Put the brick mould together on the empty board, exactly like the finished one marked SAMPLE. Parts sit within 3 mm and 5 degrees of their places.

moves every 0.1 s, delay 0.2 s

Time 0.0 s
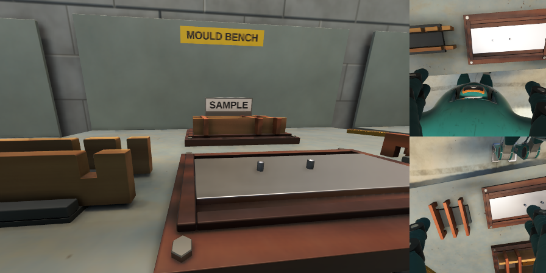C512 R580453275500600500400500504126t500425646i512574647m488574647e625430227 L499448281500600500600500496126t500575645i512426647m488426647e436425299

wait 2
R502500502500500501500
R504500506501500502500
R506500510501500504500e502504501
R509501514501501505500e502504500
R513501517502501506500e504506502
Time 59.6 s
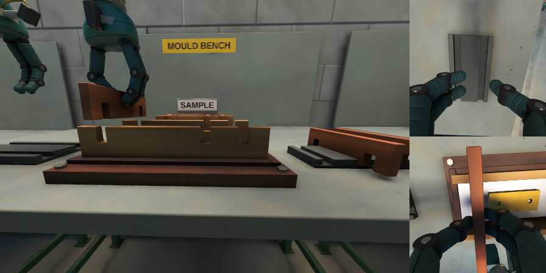C512 R456494322505600500600495496007t500488645i512513646m488513646e522447297 L400488323500600500496500400031t500525645i512476647m488476647e365447260

R500509498
R500511499
R500512500
R500511500
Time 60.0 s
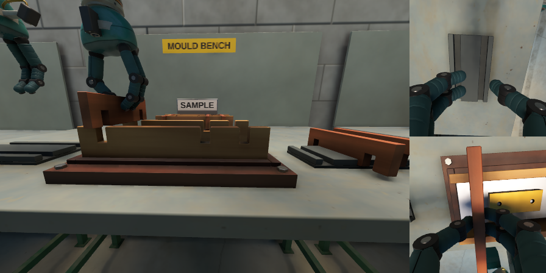C512 R456498321506600502600494495007t500488645i512513646m488513646e523449298 L400488323500600500496500400031t500525645i512476647m488476647e365447260

R500508500
R500505500
hold
hold
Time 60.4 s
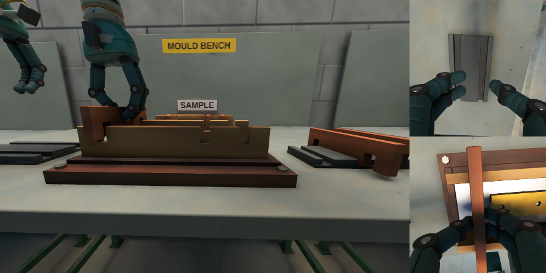C512 R456501321506600502600494495007t500488645i512513646m488513646e523450299 L400488323500600500496500400031t500525645i512476647m488476647e365447260

R500500500
Rt500527485m500476487
hold
R500501500
R500502500
R500503500
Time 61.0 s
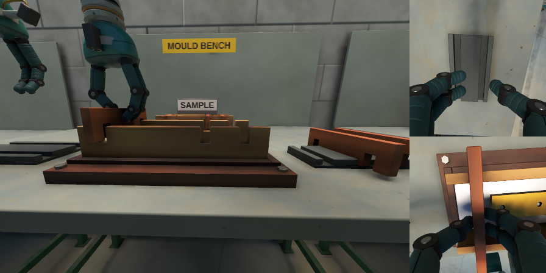C512 R456502321506600502600494495007t500488645i512513646m488513646e524451299 L400488323500600500496500400031t500525645i512476647m488476647e365447260

R500503500
R500503500
R500504500
R500507500
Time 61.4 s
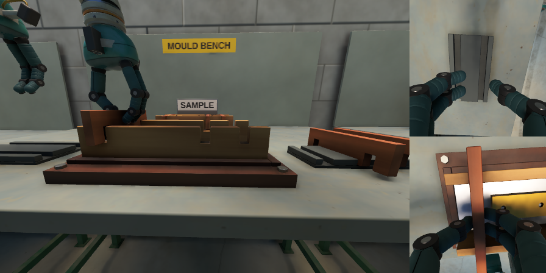C512 R456503322506600502600494495007t500488645i512513646m488513646e524451299 L400488323500600500496500400031t500525645i512476647m488476647e365447260

R500509500
R500509500
R500508500
R500507500
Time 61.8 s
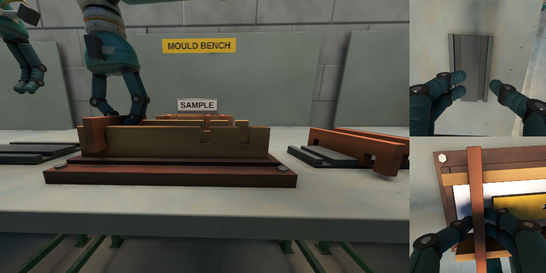C512 R456507321506600502600494495007t500488645i512513646m488513646e524453299 L400488323500600500496500400031t500525645i512476647m488476647e365447260

R500506500
hold
hold
Rt500521490i500481492m500481491
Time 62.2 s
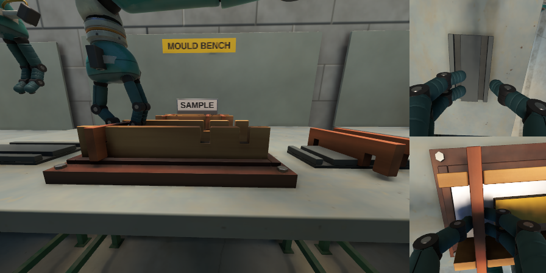C512 R456509322506600502600494495007t500488645i512513646m488513646e524454300 L400488323500600500496500400031t500525645i512476647m488476647e365447260

R500500500t500507497i500493498m500493497
Rt500499500i500501500m500501500
R500498500t500498500i500502500m500502500
R500489500t500497500i500503500m500503500
R501480500t500496500i500504500m500504500
R505476500t500491500i500508500m500508500
R512477501i500506500m500506500
